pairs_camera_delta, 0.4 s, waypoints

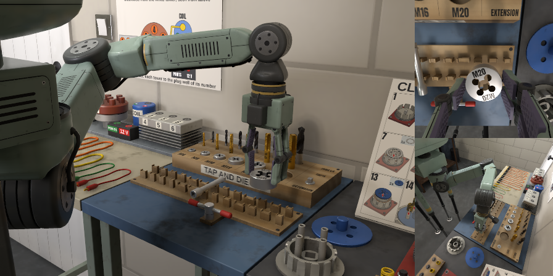R 112 61 844, -1 96 29, 79 19 -59, 54. Base. Camera 416, 1 -95 -30

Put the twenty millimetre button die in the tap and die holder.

position x=+48 y=-34 z=+108 rotation rx=+0.5 ry=+0.1 rz=-0.3 grip=-11 | base forward=+0 left=+0 turn_left=+0.0
